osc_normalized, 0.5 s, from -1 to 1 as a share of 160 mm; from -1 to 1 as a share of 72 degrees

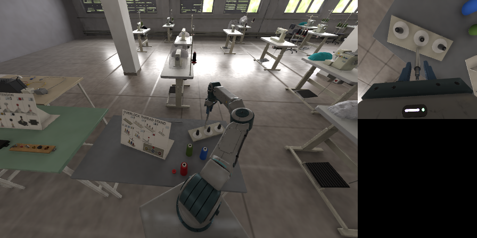R 555 -455 224, 0 0 -100, -30 95 0, 33. Base. Head -27 44. Camera -3 112 868, 64 -33 -70, -46 -89 0

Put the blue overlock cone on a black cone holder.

[0.002, 0.005, 0.080, 0.000, 0.000, 0.000, 0.28, 0.000, 0.000, 0.000, 0.000, 0.000]
